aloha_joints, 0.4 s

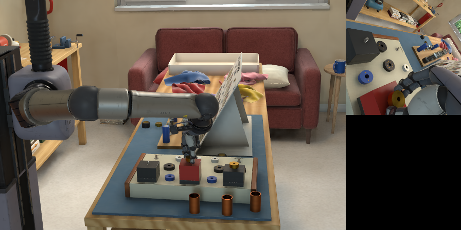R joints 111 42 61 68 -33 -85 -96, 519 -165 124, 0 0 -100, -38 93 0, 22, tips 12 21 105, 21 56 106, 5 56 105, -9 34 55. Torso joints 731. Base. Camera 664 -1568 718, -13 94 -31, 99 13 -3
[1.933, 0.738, 1.065, 1.195, -0.581, -1.478, -1.668, 0.27, 0.012, 0.021, 0.105, 0.021, 0.056, 0.106, 0.005, 0.056, 0.105, -0.009, 0.034, 0.055, 0.731, 0.000, 0.000, 0.000]

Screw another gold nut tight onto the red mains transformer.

[2.250, 0.976, 0.793, 1.702, -0.833, -0.800, -0.689, 0.04, 0.017, 0.053, 0.091, 0.017, 0.039, 0.100, 0.004, 0.041, 0.098, -0.009, 0.034, 0.053, 0.731, 0.000, 0.000, 0.000]
